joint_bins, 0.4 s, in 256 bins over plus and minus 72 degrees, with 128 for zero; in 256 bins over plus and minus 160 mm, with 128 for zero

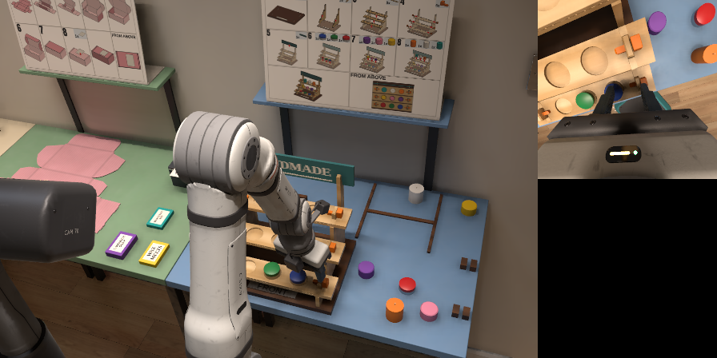R joints 25 12 141 -10 14 22, 392 -163 101, 18 -13 -97, -61 -79 -1, 47. Torso joints 480. Base. Camera -417 -141 1090, 75 4 -66, -4 -99 -11

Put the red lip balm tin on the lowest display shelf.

155 132 124 172 126 44 120 128 128 128 128
